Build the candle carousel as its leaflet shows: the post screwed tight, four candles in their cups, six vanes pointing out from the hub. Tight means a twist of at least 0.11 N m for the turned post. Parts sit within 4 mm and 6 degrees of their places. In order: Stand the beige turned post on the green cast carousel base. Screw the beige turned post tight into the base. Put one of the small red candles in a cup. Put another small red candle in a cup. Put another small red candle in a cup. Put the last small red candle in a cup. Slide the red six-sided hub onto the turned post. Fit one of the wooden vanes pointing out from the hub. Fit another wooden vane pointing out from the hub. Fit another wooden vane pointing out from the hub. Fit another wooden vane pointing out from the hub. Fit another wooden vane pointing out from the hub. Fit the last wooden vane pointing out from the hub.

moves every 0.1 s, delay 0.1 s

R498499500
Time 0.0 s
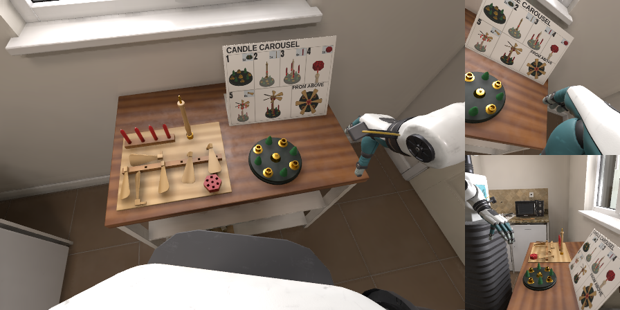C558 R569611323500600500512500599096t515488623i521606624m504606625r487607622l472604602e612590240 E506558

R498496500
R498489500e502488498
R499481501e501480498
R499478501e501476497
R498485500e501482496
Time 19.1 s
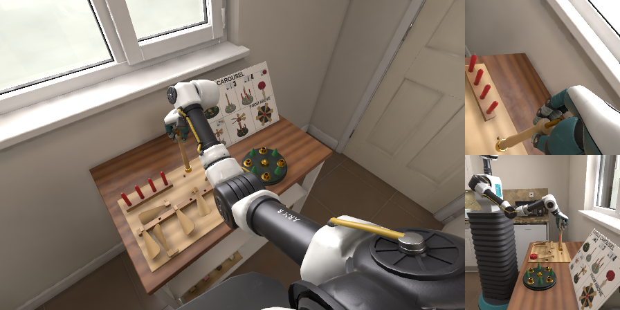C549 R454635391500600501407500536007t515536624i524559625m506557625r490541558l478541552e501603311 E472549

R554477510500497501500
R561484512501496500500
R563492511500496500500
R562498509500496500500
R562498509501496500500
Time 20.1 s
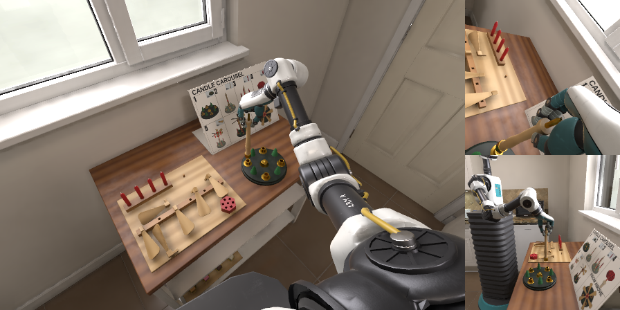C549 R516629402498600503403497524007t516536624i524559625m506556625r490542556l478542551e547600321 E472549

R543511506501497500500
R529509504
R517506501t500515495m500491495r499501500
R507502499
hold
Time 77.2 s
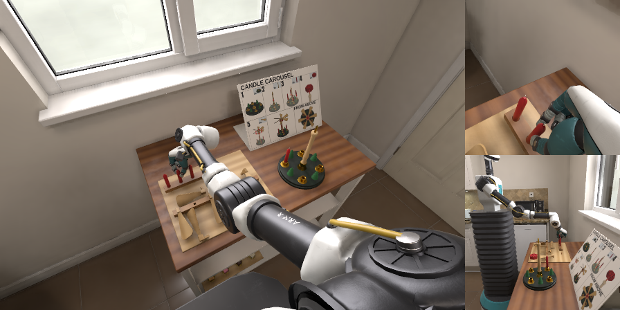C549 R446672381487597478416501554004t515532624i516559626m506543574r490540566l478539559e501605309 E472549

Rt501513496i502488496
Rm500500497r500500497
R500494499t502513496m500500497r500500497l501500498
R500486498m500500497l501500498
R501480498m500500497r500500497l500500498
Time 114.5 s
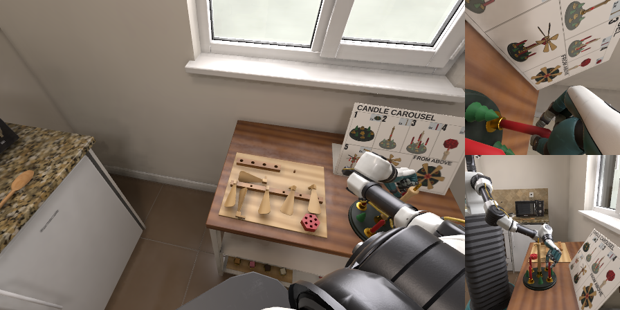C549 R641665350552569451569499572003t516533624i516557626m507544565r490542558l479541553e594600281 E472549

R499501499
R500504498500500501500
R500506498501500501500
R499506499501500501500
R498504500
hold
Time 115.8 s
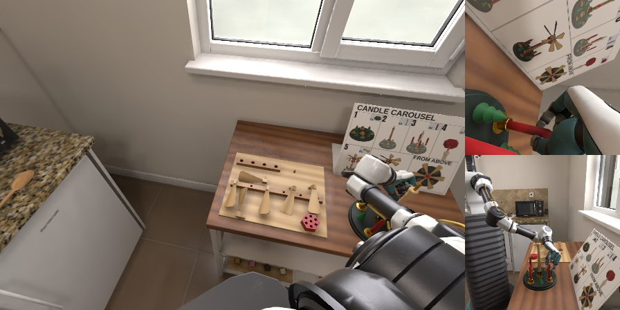C549 R642668350551571451569500572004t515532624i516558626m507544565r490542558l479541553e592602281 E472549

R499494500t500490500i499513499m500500502r500500502l500500501
R499488500t500478500i499524499
R496479502501500501500t500471500i499530499m500498505l500499502
R492471506501500502500t500480500i500522500m500500506r500500502
R480469514503499504500m500500506l500500502
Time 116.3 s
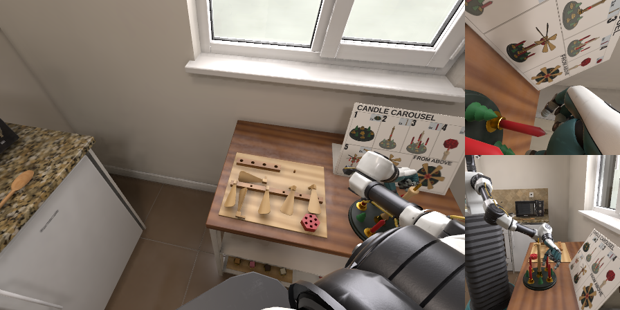C549 R641663350551572452569499572043t515507625i514586625m507543569r490542560l478540555e596598280 E472549

R464475522505498507500r500500502l500500502
R453480528507498510500r500500502
R449482530508497512500r500500502l500500502
R447484527509497513500r500500502
R444488524510496514500r500500502l500500502
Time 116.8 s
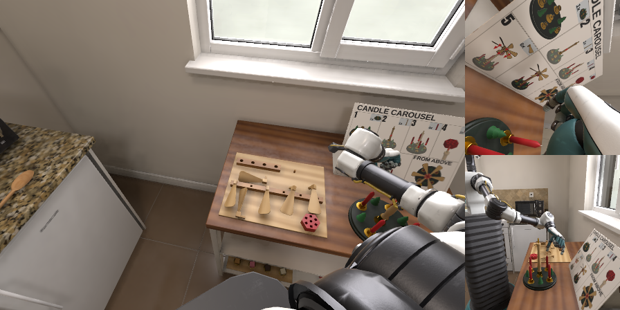C549 R620653363541584463566501575052t515501624i515593625m507544574r490542563l478540557e599591285 E472549

R443493519511496515500
R440496517512496517500r500499501l501500501
R439497515513496517500r500499501l501499501
R441499514512496517500
R441503513513495518500
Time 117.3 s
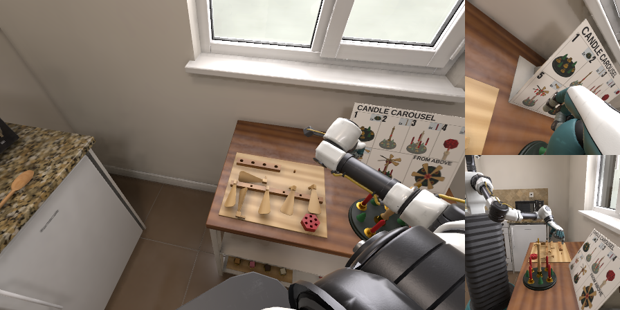C549 R589651374517597485559502580052t515501624i515593625m507544574r490541565l479539559e596595286 E472549

R443510512513495518500
R447521507512495517500
R455535499511496515500
R465543493510497513500
R474545490508497511500
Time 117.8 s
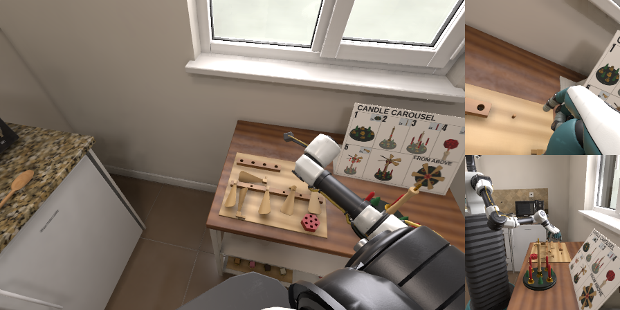C549 R562662379488599506552501585052t515501624i515593625m507544574r490541566l479539560e585610280 E472549

R483537490506498507500
R490525493504499504500
R494513496502499503500
R497505498
hold
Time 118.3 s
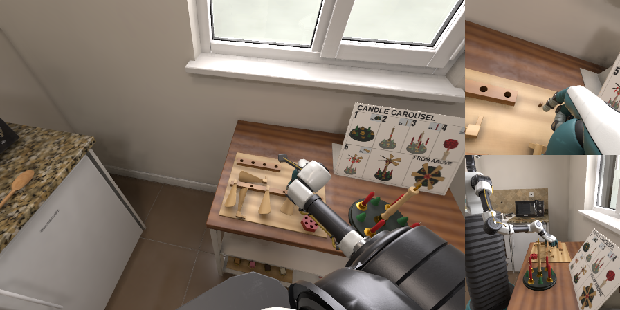C549 R555676376478597513550500587052t515501624i515593625m507544574r490541566l479539560e577619272 E472549

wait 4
R500499500
hold
hold
hold
B501502497
B505507489
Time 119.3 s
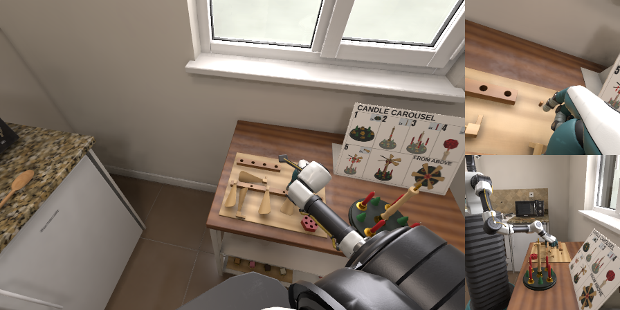C549 R555677376478597513550500587052t515501624i515593625m507544574r490541566l479539560e577619271 E472549

B510513478
B516520466
B521527455
B526532446
B529536438
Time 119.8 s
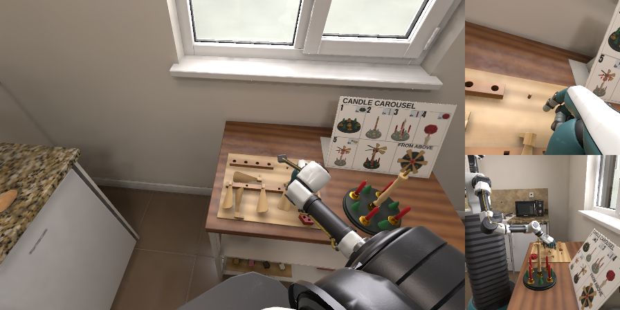C549 R554676376478597513550500587052t515501624i515593625m507544574r490541566l479539560e576619273 E472549

B533540431
B536542426
B536543425
B536543424
B536543425
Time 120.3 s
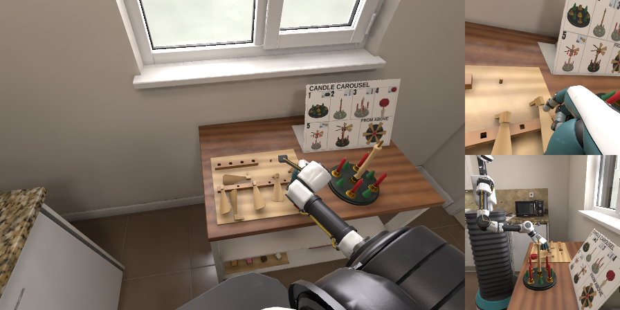C549 R555676376478597513550500587052t515501624i515593625m507544574r490541566l479539560e579619274 E472549

B534541429
B532539433
B528534441
B524529449
B519523459
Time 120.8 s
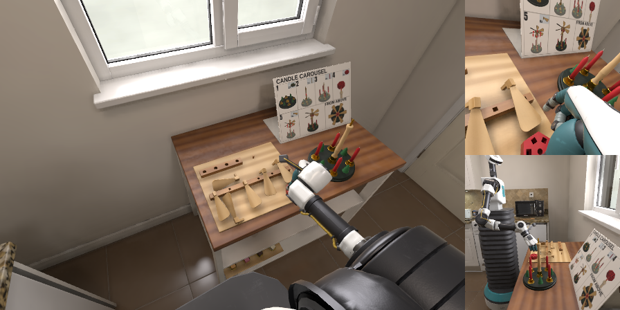C549 R556676376478597513550500587052t515501624i515593625m507544574r490541566l479539560e579619273 E472549

B514517470
B508511483
B503504493
hold
hold
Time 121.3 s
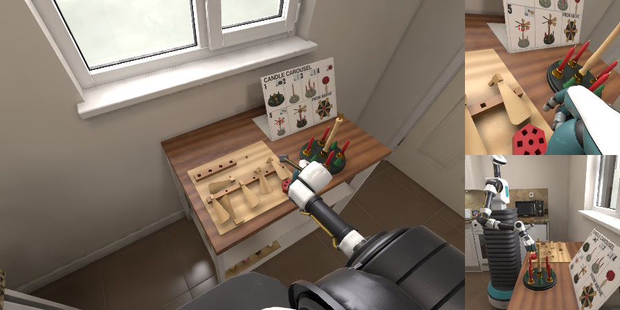C549 R556677376478597513550500587052t515501624i515593625m507544574r490541566l479539560e578619271 E472549

hold
hold
hold
hold
hold
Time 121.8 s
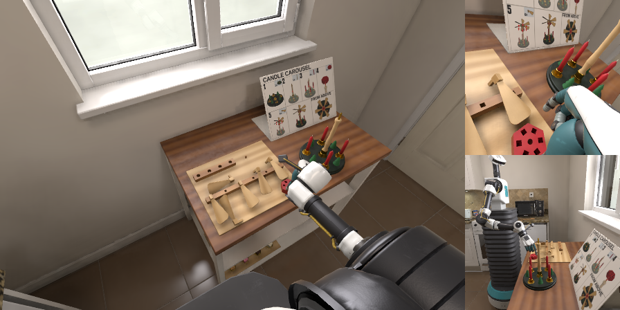C549 R555676376478597513550500587052t515501624i515593625m507544574r490541566l479539560e577619271 E472549

hold
hold
hold
R497499497
R495499495500499500500
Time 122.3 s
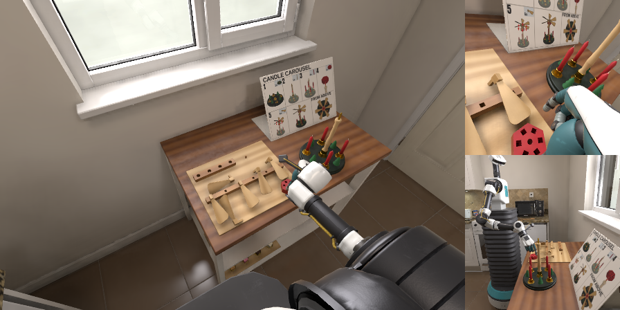C549 R555677376478597513550500587052t515501624i515593625m507544574r490541566l479539560e577619271 E472549

R496499495
hold
hold
hold
R498504500
R497509500
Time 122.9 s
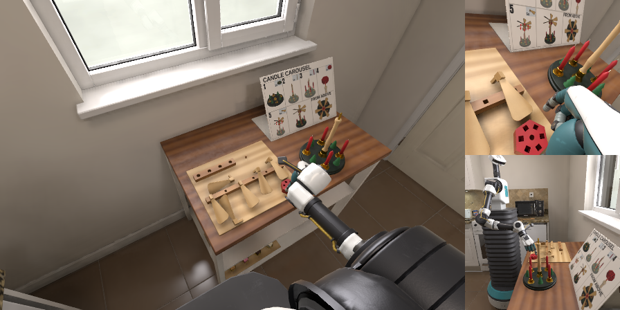C549 R554677374477597513549500587052t515501624i515593625m507544574r490541566l479539560e577619270 E472549

R497515499
R497517499
R497516499
R498513499
R499507499
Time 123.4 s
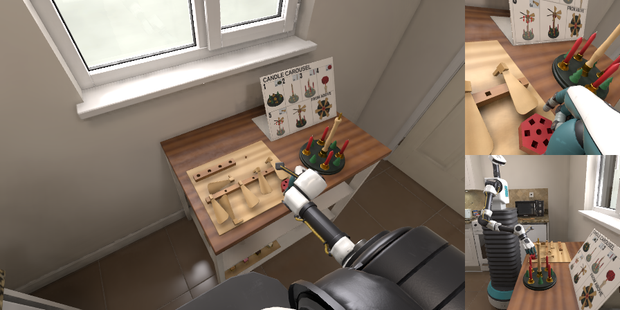C549 R553684374477597513549500587052t515501624i515593625m507544574r490541566l479539560e572622270 E472549

hold
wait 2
Rt500505500i500495500
hold
hold
Rt500504500i500495500
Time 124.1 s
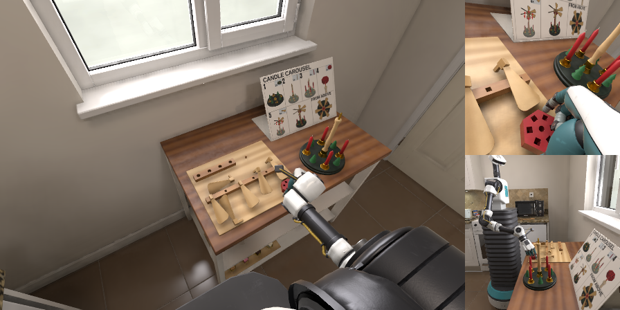C549 R553686374477597513549500587046t515505624i515589625m507544574r490541566l479539560e570623269 E472549

Rt500504500
Rt500504500i500495500
Rt500504500i500495500
Rt500504500i500495500
Rt500504500i500495500
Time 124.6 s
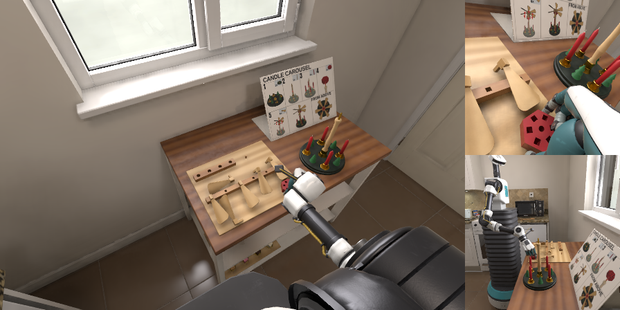C549 R553686374477597513549500587037t515511624i515581625m507544574r490541566l479539560e570623269 E472549

Rt500503500i500495500
Rt500502500i500497500
Rt500507499i501492499m500500499r500500499l500500498
Rt501513498i502487498m500500497r500500497l501500497
Rt501514498i502486498
R500495500t501516498i501485498m500500497r500500497l501501497
R500489500m500500497r500500497
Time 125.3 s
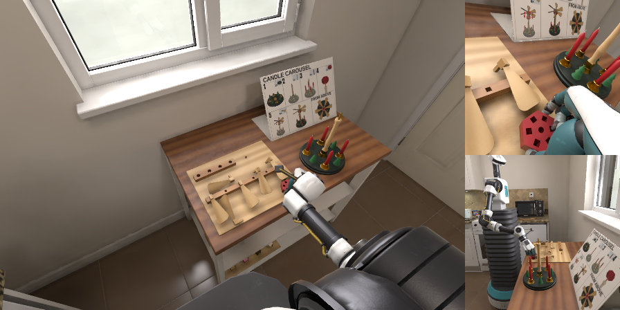C549 R553686374477597513549500587033t515513624i516578625m507544571r490541563l479539557e570623269 E472549

R500484500m500500497l500500498
R500482499m500500497r500500497l500500498
R499485499
R499492499m500500497r500501497l500501498
hold
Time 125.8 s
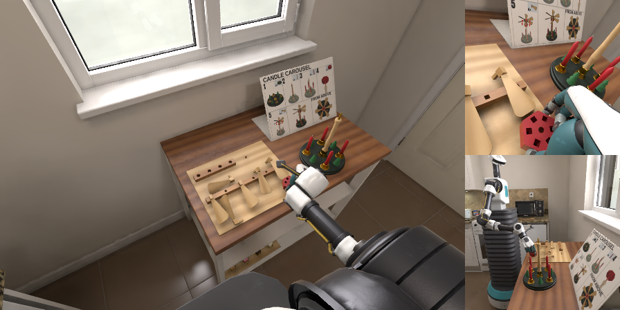C549 R553680374477597513549500587033t515513624i515578625m507544567r490540559l479540554e574621269 E472549

Rm500500497l500501498
Rm500501498r499501498
R499498501
R499493502
R499486503500501500500
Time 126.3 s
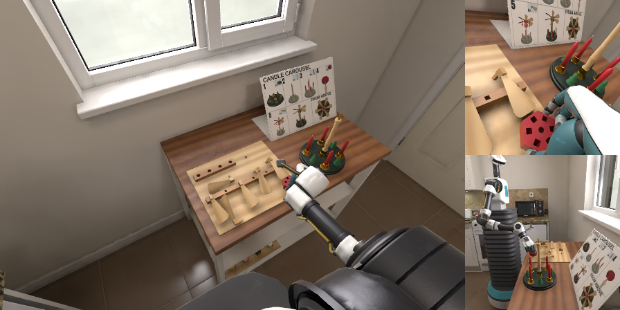C549 R553679374477597513549500587033t515513624i515578625m507545563r490542556l478541551e575621269 E472549

R501473508
R502461512500502500500
R502448516500502500500
R501441516500502500500
R501439516500502500500
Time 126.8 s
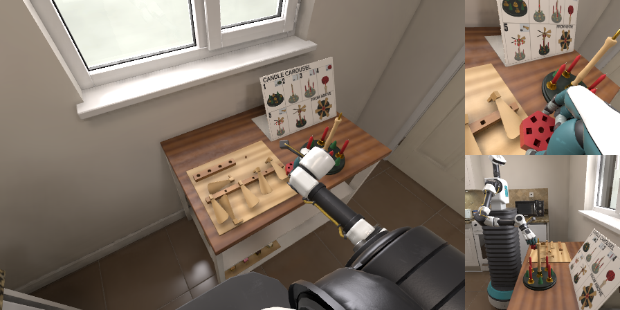C549 R554661380478596514551500586033t515513624i515578625m507545563r490542556l478541551e582615275 E472549

R502440517500502500500
R502440517500502500500
R503441517499502500500
R506441521499503499500
R510447526500505499500
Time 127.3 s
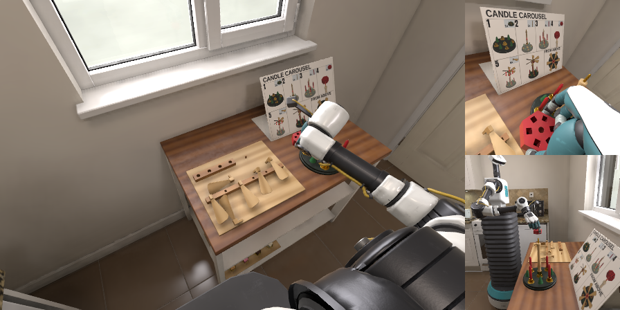C549 R556631389478597514555500584033t515513624i515578625m507545563r490542556l478541551e593596289 E472549

R521459533500507500500
R532472538500510500500
R540486541500512500500
R543497542501512499500
R548505535501512499500
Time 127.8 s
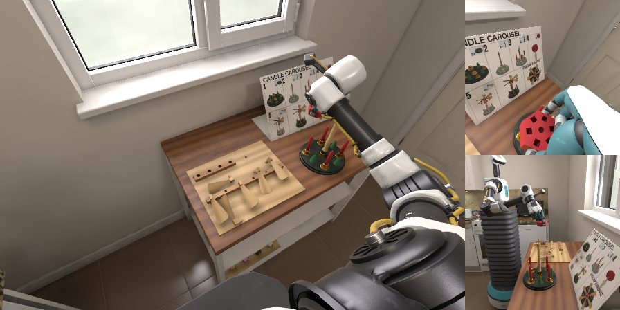C549 R572615408480597517567501574033t515513624i515578625m507545563r490542556l478541551e585594304 E472549

R552509525501512499500
R551512514501511498500
R543514504501509498500
R530511498501506499500
R518507496
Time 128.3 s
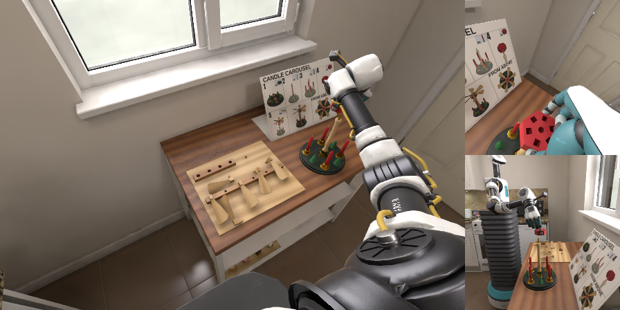C549 R596621417484597520579500561033t515513624i515578625m507545563r490542556l478541551e577592312 E472549

R508503497500502499500
hold
hold
hold
hold
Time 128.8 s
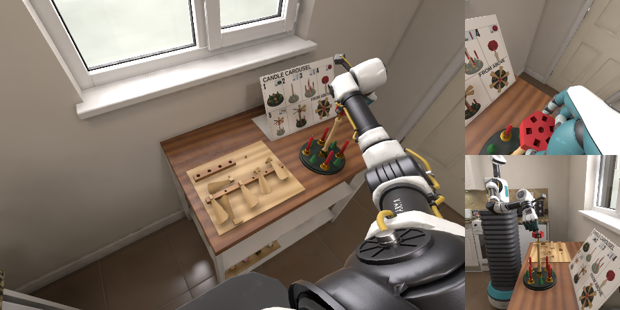C549 R599623417485597521581500559033t515513624i515578625m507545563r490542556l478541551e578591312 E472549

hold
R499497497
hold
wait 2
R498502498501499500500
R496506498
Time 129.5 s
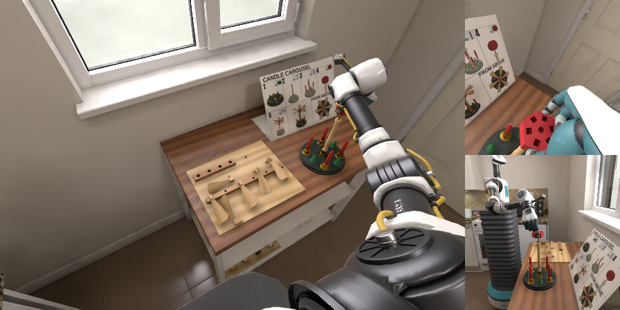C549 R599623417485597521581500559033t515513624i515578625m507545563r490542556l478541551e578591312 E472549

R496508498
R497508499
R498511499
R498514498
R499514498
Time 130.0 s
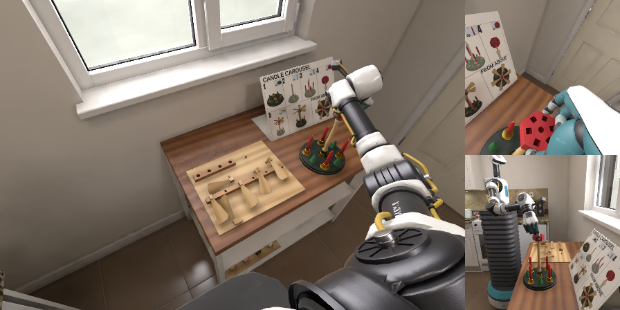C549 R598628417485597521580499559033t515513624i515578625m507545563r490542556l478541551e577594311 E472549

R499510498
R499505498
hold
hold
Rt500507499i501492499
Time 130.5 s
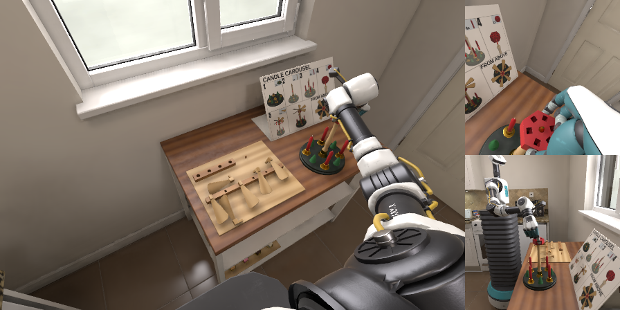C549 R598633417485597522580499559033t515514624i515578625m507545563r490542556l478541551e576595310 E472549

R499498499t500499500i500499500
Rt500498500i500502500
Rt500496500i500504500
Rt500490500i500511500m500499503r500499502l500499502
R499497499t500490500i500512500m500499506r500497503
R499491499500500499500t500493500i500508500m500500506r500499506l500499505
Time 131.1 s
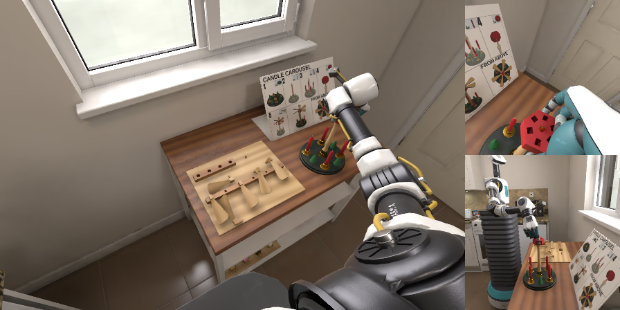C549 R598633417485597521580499559044t515506624i515587626m507544565r490541557l478540552e576595310 E472549

R499482498i500502500m500500506
R499468499m500500505r500499503
R499457498r500500502l501500502
R498444498500500501500m500500502r500500502
R492438496499500502500r500500502l500500502
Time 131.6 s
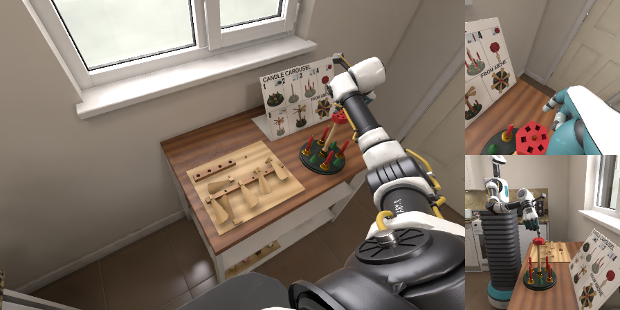C549 R598619417486597521580499559051t515502624i515592626m507544573r490540563l478540557e578592311 E472549

R476445493497501507500r500500502l500500502
R458461490495501511500r500500502
R444479488494501515500
R438491487493502517500
R435498486492502519500
